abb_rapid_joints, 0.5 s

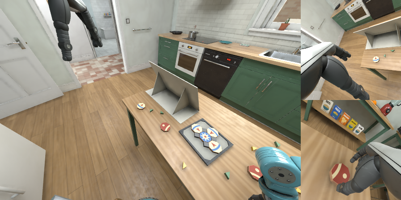R joints 89 72 -114 137 88 -98 -140, 209 -348 47, 0 0 -100, -89 -45 0, 45, tips 15 6 124, 15 88 125, 6 43 74. L joints 123 50 -56 113 92 -115 61, 401 236 469, 0 0 -100, -100 0 0, 96, tips 15 12 123, 21 -106 124, 4 -106 125. Torso joints 298. Base. Camera 154 16 540, 73 14 -67, 19 -98 0
T_ROB_R: MoveAbsJ [89.0,72.4,-114.2,136.7,87.7,-98.5,-139.5], vmax, fine, tool0;
T_ROB_R: g_MoveTo 44.8;
T_ROB_R: Set_thumb [15.2,5.7,124.3];
T_ROB_R: Set_index [15.4,87.7,125.4];
T_ROB_R: Set_middle [6.1,43.4,74.1];
T_ROB_L: MoveAbsJ [122.6,50.3,-56.3,113.5,92.4,-115.4,61.4], vmax, fine, tool0;
T_ROB_L: g_MoveTo 96.0;
T_ROB_L: Set_thumb [15.2,12.0,123.1];
T_ROB_L: Set_index [21.2,-105.7,124.2];
T_ROB_L: Set_middle [4.1,-106.2,125.3];
Set_torso [297.9];
Set_base [0.0,0.0,0.0];

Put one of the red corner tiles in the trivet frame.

T_ROB_R: MoveAbsJ [87.9,72.1,-114.8,136.5,86.1,-97.8,-140.1], vmax, fine, tool0;
T_ROB_R: g_MoveTo 45.3;
T_ROB_R: Set_thumb [15.0,6.5,124.3];
T_ROB_R: Set_index [15.4,87.8,125.4];
T_ROB_R: Set_middle [6.1,43.2,74.1];
Set_base [0.0,-0.1,0.0];
